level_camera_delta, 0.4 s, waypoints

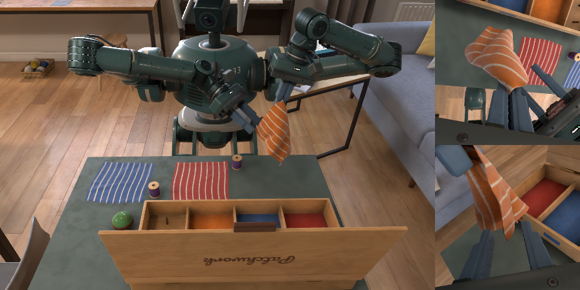R 102 517 747, 71 50 -50, -58 0 -82, 35. L 163 446 741, -26 96 -9, -97 -26 -2, 2. Base. Camera 746, 0 62 79, 100 0 0

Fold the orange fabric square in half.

R515510489500500500500 L500500500500500500498 B500500500
